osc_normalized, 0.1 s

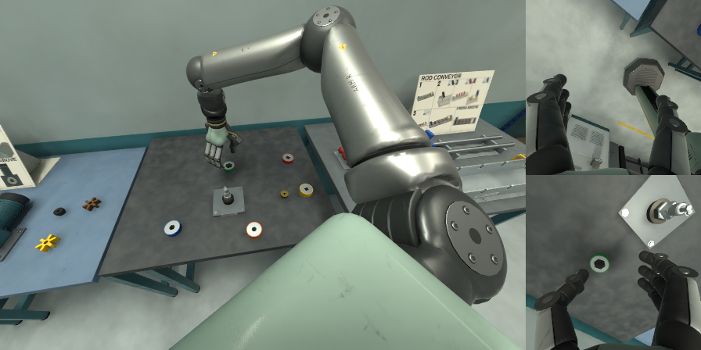R 597 -216 125, -1 0 -100, -37 93 0, 74, tips 0 -46 145, 23 45 146, 0 45 146, -23 45 146. L 344 443 353, 0 0 -100, 0 -100 0, 126, tips 0 76 145, 23 -74 147, 0 -74 147, -23 -74 147. Base. Head -36 50. Camera 116 -45 601, 52 -38 -77, -59 -81 0

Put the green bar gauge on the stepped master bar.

[0.071, -0.031, -0.090, 0.000, 0.000, 0.000, -0.20, 0.000, 0.000, 0.000, 0.000, 0.000, 0.000, 0.000, 0.000, 0.000, 0.000, 0.000, 0.000, 0.000, 0.000, 0.000, 0.000, 0.000, 0.000, -1.00, 0.000, 0.000, 0.000, 0.000, 0.000, 0.000, 0.000, 0.000, 0.000, 0.000, 0.000, 0.000, 0.000, 0.000, 0.000, 0.000, 0.000]
